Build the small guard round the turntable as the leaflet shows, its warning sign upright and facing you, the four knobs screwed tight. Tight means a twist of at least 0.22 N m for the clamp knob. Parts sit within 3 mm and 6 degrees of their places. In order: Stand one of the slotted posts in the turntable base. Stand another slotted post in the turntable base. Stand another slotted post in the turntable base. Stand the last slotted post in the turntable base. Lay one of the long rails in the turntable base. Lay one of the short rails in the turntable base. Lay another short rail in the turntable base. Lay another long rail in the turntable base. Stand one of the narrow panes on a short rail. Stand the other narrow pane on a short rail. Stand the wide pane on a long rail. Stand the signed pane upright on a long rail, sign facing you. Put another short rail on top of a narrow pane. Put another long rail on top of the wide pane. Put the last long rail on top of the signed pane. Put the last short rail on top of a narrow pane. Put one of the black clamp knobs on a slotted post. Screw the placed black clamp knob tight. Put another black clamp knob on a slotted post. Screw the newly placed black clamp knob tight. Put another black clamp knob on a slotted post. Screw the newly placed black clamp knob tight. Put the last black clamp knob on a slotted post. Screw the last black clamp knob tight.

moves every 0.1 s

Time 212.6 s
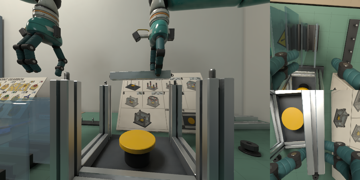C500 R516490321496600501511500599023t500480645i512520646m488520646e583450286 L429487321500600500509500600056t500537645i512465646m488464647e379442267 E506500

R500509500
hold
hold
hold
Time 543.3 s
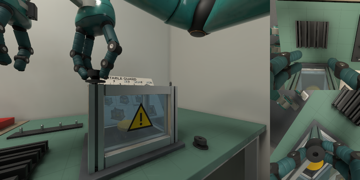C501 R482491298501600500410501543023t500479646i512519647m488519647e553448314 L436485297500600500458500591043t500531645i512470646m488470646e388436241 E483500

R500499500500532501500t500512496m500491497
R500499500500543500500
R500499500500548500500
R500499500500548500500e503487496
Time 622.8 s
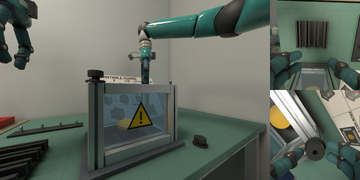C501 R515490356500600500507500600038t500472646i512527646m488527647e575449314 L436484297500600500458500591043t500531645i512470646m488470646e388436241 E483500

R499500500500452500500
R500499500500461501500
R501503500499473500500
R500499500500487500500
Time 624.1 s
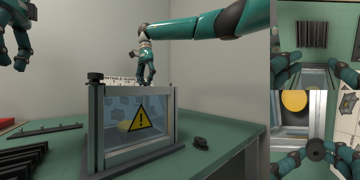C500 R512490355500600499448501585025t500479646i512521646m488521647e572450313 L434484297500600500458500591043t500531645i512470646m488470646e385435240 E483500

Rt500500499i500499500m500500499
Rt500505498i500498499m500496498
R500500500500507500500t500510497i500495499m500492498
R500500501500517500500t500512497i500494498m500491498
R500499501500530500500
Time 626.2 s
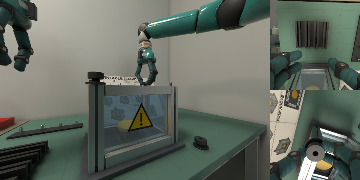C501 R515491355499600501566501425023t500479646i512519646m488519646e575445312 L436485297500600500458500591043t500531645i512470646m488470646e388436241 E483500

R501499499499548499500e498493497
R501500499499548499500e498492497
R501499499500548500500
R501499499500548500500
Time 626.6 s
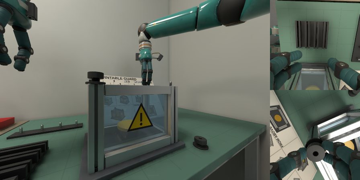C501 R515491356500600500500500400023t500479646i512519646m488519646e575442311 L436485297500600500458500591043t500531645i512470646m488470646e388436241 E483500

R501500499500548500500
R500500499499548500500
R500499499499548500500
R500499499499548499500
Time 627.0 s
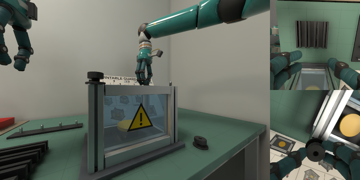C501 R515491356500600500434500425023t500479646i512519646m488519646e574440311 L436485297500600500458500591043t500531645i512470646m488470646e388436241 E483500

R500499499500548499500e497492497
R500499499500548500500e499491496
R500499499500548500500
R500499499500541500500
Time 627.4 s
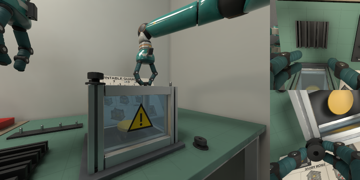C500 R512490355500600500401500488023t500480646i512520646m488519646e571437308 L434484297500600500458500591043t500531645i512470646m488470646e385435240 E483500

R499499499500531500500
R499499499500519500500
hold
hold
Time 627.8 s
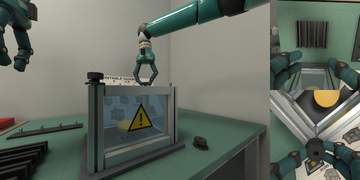C500 R512490355500600499402501519023t500480646i512520646m488519646e570436308 L434484297500600500458501591043t500531645i512470646m488470646e385435240 E483500

Rt500511496i500494498m500493498
Rt500505498i500497499m500497499
Rt500499500i500501500m500501500
Rt500498500i500502500m500502500
R500499500t500497500i500503500m500503500
Rt500497500i500504500m500504500
Rt500494500i500505500m500505500
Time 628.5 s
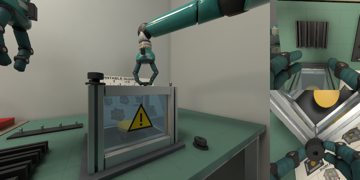C500 R512490355500600499402500519030t500476646i512523646m488523647e570436308 L434484297500600500458500591043t500531645i512470646m488470646e385435240 E483500

Rt500496499i500504500
Rm500503500
hold
Ri500501500
hold
R501501500
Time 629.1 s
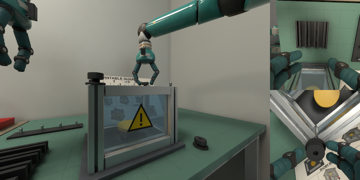C500 R512490355500600499402500519038t500472645i512527646m488527647e570436308 L434484297500600500458500591043t500531645i512470646m488470646e385435240 E483500

R501501500500493500500
R500501500500482500500
R499500500500468500500
R500500500500456500500
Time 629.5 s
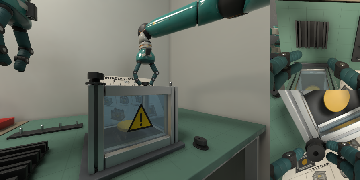C500 R512490355500600500400500492038t500472645i512527646m488527647e571437309 L434484297500600500458500591043t500531645i512470646m488470646e385435240 E483500

R500500500500450501500
R500499500500449501500
R500499500500449500500e500503501
R500500500500448500500e500503501
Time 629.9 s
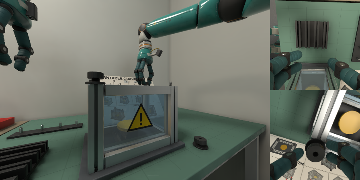C501 R515491355500600500441500419038t500472645i512527646m488527647e574440310 L436485297500600500458501591043t500531645i512470646m488470646e388436241 E483500

R499500500500448500500e499504502
R500500500501449500500
R500501500501449500500
R501500500500448500500
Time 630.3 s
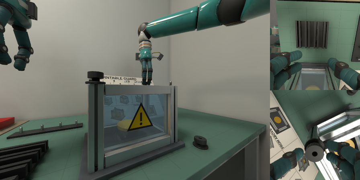C501 R515491355500600500505500400038t500472645i512527646m488527647e575442311 L436485297500600500458500591043t500531645i512470646m488470646e388436241 E483500

R500500500500448500500
R500500500500449500500
R500500500500449500500
R500500500500448500500e500502501
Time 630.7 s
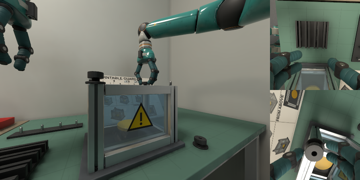C501 R516491355500600500580500440038t500472645i512527646m488527647e575445312 L436485297500600500458500591043t500531645i512470646m488470646e388436241 E483500

R500500500500448500500
R499500500500448500500
R500502500500449500500
R500500500500449501500
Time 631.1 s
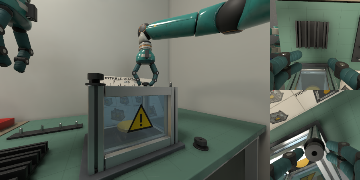C500 R513490355500600500599500514038t500472645i512527646m488527647e572446312 L434485297500600500458501591043t500531645i512470646m488470646e385435240 E483500

R500499500500449500500
R500500500500448500500
R500500500500448500500e500501501
R500500500500449500500
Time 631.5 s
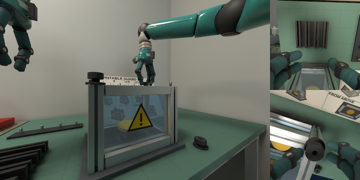C501 R515491356500600499561500580038t500472645i512527646m488527647e575449314 L436485297500600500458501591043t500531645i512470646m488470646e388436241 E483500

R500500500500449500500
R500499500500448501500
R500501500500448500500
R500500500500449500500
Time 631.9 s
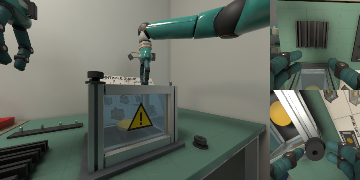C501 R515491356500600499487501599038t500472645i512527646m488527647e575450314 L436484297500600500458500591043t500531645i512470646m488470646e388436241 E483500

R500500500500456500500
R501500501500467500500
R500500500500481500500
R500500500500493500500
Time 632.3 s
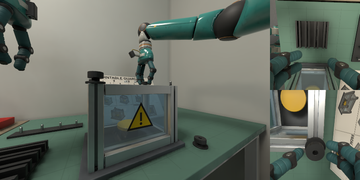C501 R515491356500600499449500586038t500472645i512527646m488527647e575451315 L436485297500600500458500591043t500531645i512470646m488470646e388436241 E483500

hold
R500500500500500500500
Rt500501500i500499500m500498500
Rt500504500i500495500m500495500
Rm500495500
Rt500504500i500495500m500495500
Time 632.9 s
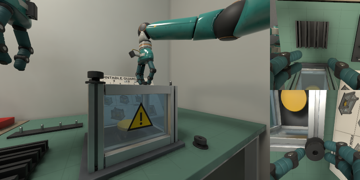C501 R515491356500600500448500585031t500475645i512523646m488523647e575451315 L436485297500600500458500591043t500531645i512470646m488470646e388436241 E483500

Rt500504500i500495500m500495500
Rt500504500i500495500m500495500
Rt500499500i500495500m500495500
Rt500501500i500499500m500499500
Rt500505498i500496498m500496498
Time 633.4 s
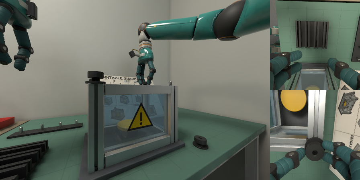C501 R515491356500600500448500585027t500476645i512520647m488519647e575451315 L436485297500600500458500591043t500531645i512470646m488470646e388436241 E483500

R501501499500504500500t500510497i500494498m500494498e501496499
R501501499500510500500t500512496i500492497m500492497
R500500499500518500500
R500500500500524500500t500510497i500491497m500492497
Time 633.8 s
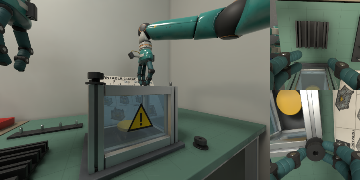C501 R515491356500600500466500594024t500479645i512520646m488519647e575451314 L436485297500600500458501591043t500531645i512470646m488470646e388436241 E483500

R500499500500527500500
R500499500500529500500
R500500500500529500500
R500500500500528500500
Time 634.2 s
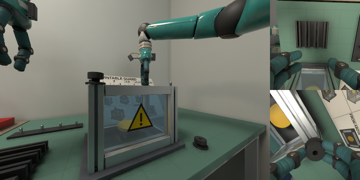C501 R515491356500600500508500600024t500478645i512519646m488518646e575450314 L436485297500600500458500591043t500531645i512470646m488470646e388436241 E483500

R501500500500528500500
R501500500500528500500
R500500500500528500500
R500500500500529500500
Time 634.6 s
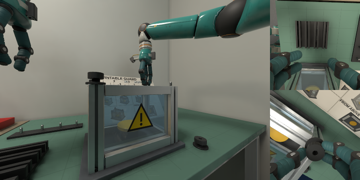C501 R515491356499600500548500588024t500478645i512519646m488518646e575450314 L436485297500600500458500591043t500531645i512470646m488470646e388436241 E483500

R500500500500529500500e499494499
R501499500500528500500
R501499500500528500500
R501500500500528500500
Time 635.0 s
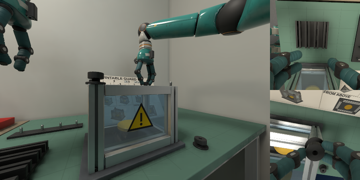C501 R515491355499600500580501559024t500478645i512519646m488518646e575448313 L436485297500600500458500591043t500531645i512470646m488470646e388436241 E483500

R500500500500528500500
R500499500500529500500
R501499501500529500500
R501500501500528500500
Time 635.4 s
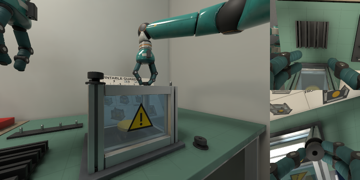C501 R515491355499600500597501525024t500478645i512519646m488518646e575447313 L436485297500600500458500591043t500531645i512470646m488470646e388436241 E483500

R501500501500528500500
R501500501500529499500
R501500501500529499500
R501500500500528500500i500493498m500493498e500495498
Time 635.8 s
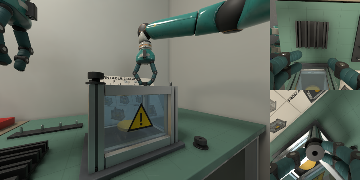C501 R515491355500600500598500483023t500478645i512519646m488518646e575447313 L436485297500600500458500591043t500531645i512470646m488470646e388436241 E483500

R501500500500528500500e501494497
R501500500500528500500
R501500500500529500500
R501500500500529500500
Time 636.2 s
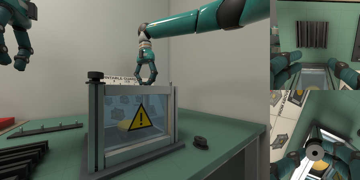C501 R515491355499600500579501439023t500478645i512519646m488518646e575445312 L436485297500600500458500591043t500531645i512470646m488470646e388436241 E483500

R501500500500528500500
R501500500500528499500
R501500500499528499500
R501500500499528500500
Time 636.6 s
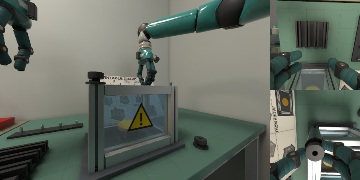C501 R515491355500600500547500412023t500478645i512519646m488518646e575444312 L436485297500600500458500591043t500531645i512470646m488470646e388436241 E483500

R502500500500529500500
R502500499500529500500
R501500499500528500500
R501500500500528499500e499494497
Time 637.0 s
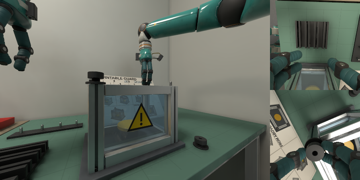C501 R515491355499600500511500401023t500478645i512519646m488518646e575443312 L436485297500600500458500591043t500531645i512470646m488470646e388436241 E483500

R501500500500528499500
R501499499500528500500
R501499499500529500500
R501500499499529500500
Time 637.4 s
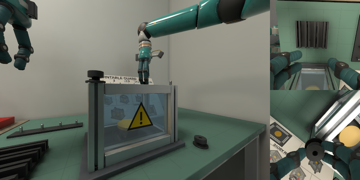C501 R515491355500600500463500407023t500478645i512519646m488518646e575441311 L436484297500600500458500591043t500531645i512470646m488470646e388436241 E483500

R501500499499528500500
R501500499500528500500
R500499499500528500500
R500499500500528500500
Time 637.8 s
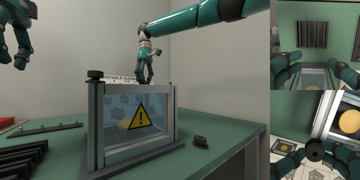C501 R515491355500600500428500430023t500478645i512518646m488519646e574440311 L436484297500600500458500591043t500531645i512470646m488470646e388436241 E483500

R500499500500523500500
R500499499500516500500
R500500500500498500500t500511496i500495498
hold
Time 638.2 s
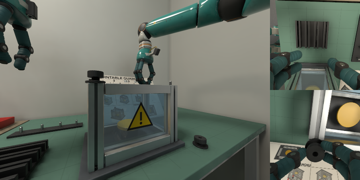C501 R515491355500600500421500439023t500478645i512518646m488519647e574439310 L436484297500600500458500591043t500531645i512470646m488470646e388436241 E483500

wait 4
Rt500517494i500490497m500486496
Rt500524489i500484494m500480492
hold
Rt500525489i500483494m500479492
hold
hold
R499500500500502500500
R499500500500505500500
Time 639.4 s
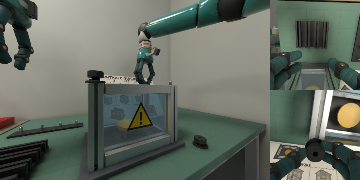C501 R515491355500600500420500440022t500479645i512517646m488518646e574440310 L436484297500600500458500591043t500531645i512470646m488470646e388436241 E483500

R499500500500506500500
R499500500500506500500
R499500500500506500500
R499500500500506500500
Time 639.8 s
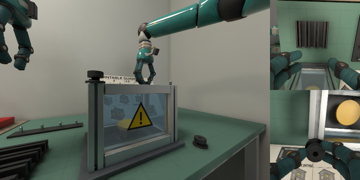C501 R515491355500600500416500446022t500479645i512517646m488519646e574440310 L436484297500600500458500591043t500531645i512470646m488470646e388436241 E483500

hold
R499499500500503500500
R499499500500503500500
R499499500500503500500
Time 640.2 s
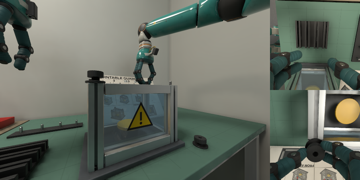C501 R515491355500600499414500449022t500479645i512517646m488519647e574439310 L436484297500600500458500591043t500531645i512470646m488470646e388436241 E483500

R499499500500503500500
R499499500501503500500
R499499500501503500500
R499499500500503500500
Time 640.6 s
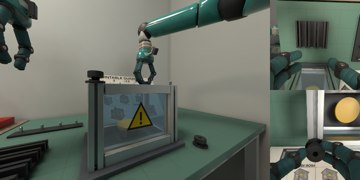C501 R515491355500600500412500452022t500479645i512517646m488519647e574439310 L436484297500600500458500591043t500531645i512470646m488470646e388436241 E483500

R499499500500503500500
R499500500500503500500
hold
R499499500500503500500
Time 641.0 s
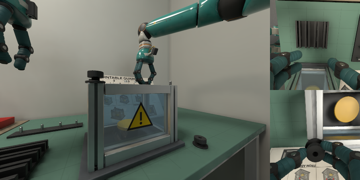C501 R515491355500600500411500454022t500479645i512517646m488519647e574439310 L436484297500600500458500591043t500531645i512470646m488470646e388436241 E483500

hold
R499500500500503500500
R499500500500503500500
R500500500500503500500
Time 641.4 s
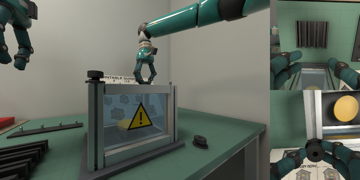C501 R515491355500600500410500456022t500479645i512517646m488519647e574439310 L436484297500600500458500591043t500531645i512470646m488470646e388436241 E483500

R500500500500503500500
R500500500500500500500
hold
hold
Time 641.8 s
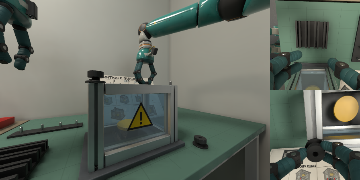C501 R515491355500600500410499456022t500479645i512517646m488519647e574439310 L436484297500600500458500591043t500531645i512470646m488470646e388436241 E483500

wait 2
Rt500519492i500488495m500484494
Rt500507498i500496499m500494499
Rt500499500i500501500m500501500
Rt500498500i500502500m500502500
Rt500497500i500503500m500503500
Rt500496500i500504500m500504500
Rt500491500i500512500m500509500
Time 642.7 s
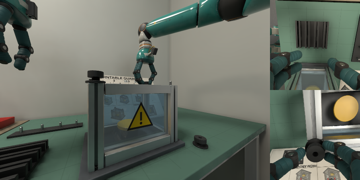C501 R515491355500600500410500456031t500474645i512521646m488523647e574439310 L436484297500600500458500591043t500531645i512470646m488470646e388436241 E483500

Rt500494500i500510500
Ri500507500
hold
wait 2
R500499500
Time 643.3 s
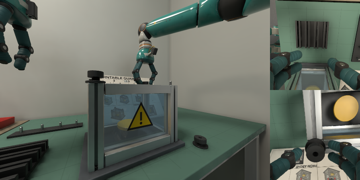C501 R515491355500600500410500456044t500469645i512530646m488530647e574439310 L436484297500600500458500591043t500531645i512470646m488470646e388436241 E483500

R500495500
R499490501
R500484501
R500479500500499500500
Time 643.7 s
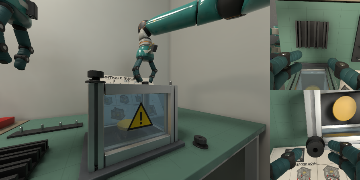C501 R515486356500600500410500457044t500469645i512530646m488530647e573438310 L436484297500600500458500591043t500531645i512470646m488470646e388436241 E483500

R502478498500497500500
R504480496500495500500
R508488493500489500500
R511495490500484500500
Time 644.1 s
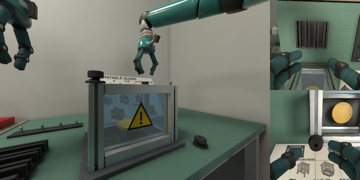C501 R517478354500600500415499448044t500469645i512530646m488530647e574435308 L436484297500600500458500591043t500531645i512470646m488470646e388436241 E483500

R513499488500482500500
R514500487500481500500
R514500487500481500500
R514499488500481500500
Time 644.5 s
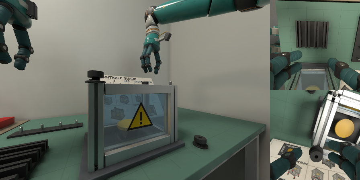C501 R523478348500600500433500426044t500469645i512530646m488530647e583436306 L436484297500600500458500591043t500531645i512470646m488470646e388436241 E483500

R514500487500481499500
R513501487500482499500
R513501487499482500500
R514501488499481500500
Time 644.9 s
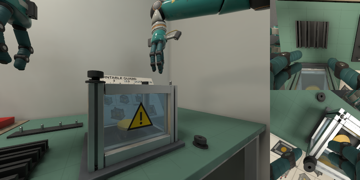C501 R529478343500600500456500410044t500469645i512530646m488530647e590437304 L436484297500600500458500591043t500531645i512470646m488470646e388436241 E483500

R514500488500481500500
R513499488500481500500e515499492
R513499488499481500500
R513500487500482500500
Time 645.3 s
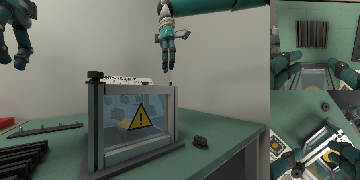C501 R535478337500600500484500401044t500469645i512530646m488530647e597437301 L436484297500600500458500591043t500531645i512470646m488470646e388436241 E483500

R514502487500482500500
R514500488500481500500
R514500488499481500500
R514500488499481500500
